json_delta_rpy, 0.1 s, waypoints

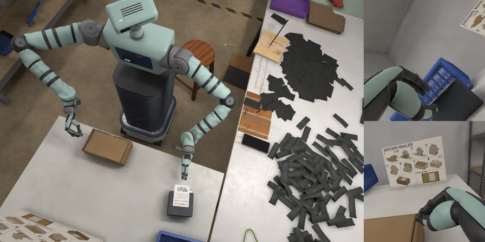R 546 -124 879, 26 78 -57, 95 -32 0, 0, tips 10 42 102, 17 38 103, 2 42 104. L 569 426 834, 83 19 -53, -52 -11 -85, 26, tips 13 -20 104, 17 -58 105, 4 -60 105. Base. Camera 819 379 1992, -42 -4 -91, -30 95 10

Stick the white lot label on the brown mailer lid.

{"right": {"position": {"x": 0.0, "y": -0.2, "z": -0.1}, "rotation": {"roll": 0.1, "pitch": 0.0, "yaw": 0.0}, "thumb": {"thumb_x": 6.4, "thumb_y": 23.4, "thumb_z": -14.6}, "index": {"index_x": -1.4, "index_y": -15.3, "index_z": -9.4}, "middle": {"middle_x": 1.9, "middle_y": -8.4, "middle_z": -4.7}}, "left": {"position": {"x": 10.9, "y": 3.8, "z": -10.0}, "rotation": {"roll": 0.0, "pitch": -0.2, "yaw": 0.3}, "thumb": {"thumb_x": 0.1, "thumb_y": 0.1, "thumb_z": 0.2}, "index": {"index_x": 0.0, "index_y": -1.3, "index_z": -0.1}, "middle": {"middle_x": 0.0, "middle_y": 1.3, "middle_z": 0.0}}, "base": {"forward": 0.2, "left": -0.2, "turn_left": 0.0}}
